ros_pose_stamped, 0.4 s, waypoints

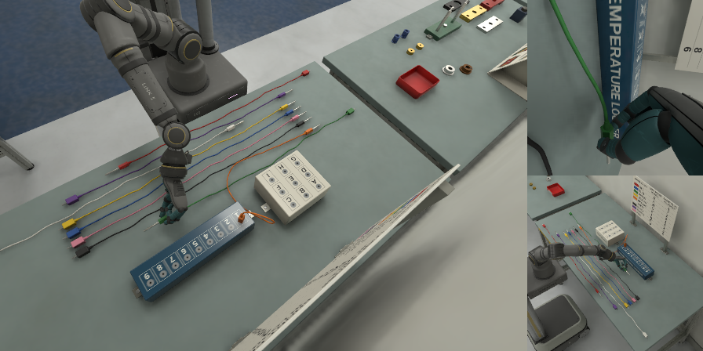R 490 -323 45, 0 -71 -71, 100 0 0, 3, tips 14 29 104, 13 51 105, 6 38 53. Base. Camera 802 -329 747, -33 37 -87, 62 78 10
pose: {position: {x: 0.4897, y: -0.3231, z: 0.0447}, orientation: {x: 0.652, y: 0.654, z: -0.271, w: 0.271}}
gripper: {position: 0.0029}
thumb: {thumb_x: 0.0136, thumb_y: 0.0288, thumb_z: 0.1037}
index: {index_x: 0.0132, index_y: 0.0511, index_z: 0.1049}
middle: {middle_x: 0.0057, middle_y: 0.0376, middle_z: 0.0528}
base: {forward: 0.0000, left: 0.0000, turn_left: 0.000}

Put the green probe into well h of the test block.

pose: {position: {x: 0.4760, y: -0.2635, z: 0.1216}, orientation: {x: 0.792, y: 0.567, z: -0.180, w: 0.140}}
gripper: {position: 0.0000}
thumb: {thumb_x: 0.0135, thumb_y: 0.0343, thumb_z: 0.1019}
index: {index_x: 0.0140, index_y: 0.0452, index_z: 0.1032}
middle: {middle_x: 0.0057, middle_y: 0.0369, middle_z: 0.0535}
base: {forward: 0.0002, left: -0.0001, turn_left: 0.000}
